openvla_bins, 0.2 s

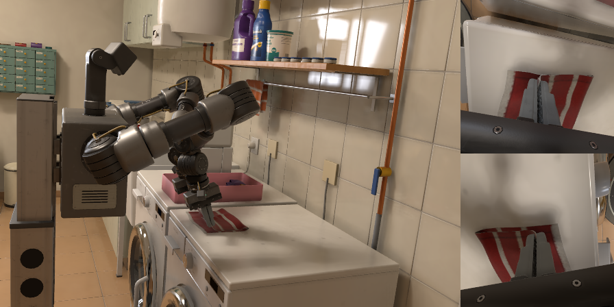R -65 225 1473, 25 92 29, -90 33 -27, 2. L -123 190 1644, 25 92 30, 90 -33 27, 3. Base. Camera 1375, 8 -98 -18

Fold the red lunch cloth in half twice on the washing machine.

123 133 126 130 129 126 0 124 132 128 129 128 125 13 128 128 128
